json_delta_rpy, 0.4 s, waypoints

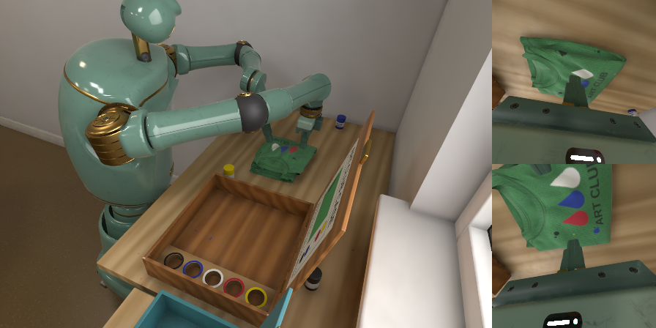R 618 28 78, -3 2 -100, 41 91 0, 0. L 504 66 76, 30 -13 -95, 41 91 0, 0. Base. Camera 420 -819 672, 0 78 -63, 100 1 1

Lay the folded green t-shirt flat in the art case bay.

{"right": {"position": {"x": -4.9, "y": -5.2, "z": -0.4}, "rotation": {"roll": 0.0, "pitch": 0.6, "yaw": 0.0}, "grip": 0.18}, "left": {"position": {"x": -3.2, "y": -5.8, "z": -0.6}, "rotation": {"roll": 0.0, "pitch": 0.5, "yaw": 0.0}, "grip": 0.18}}
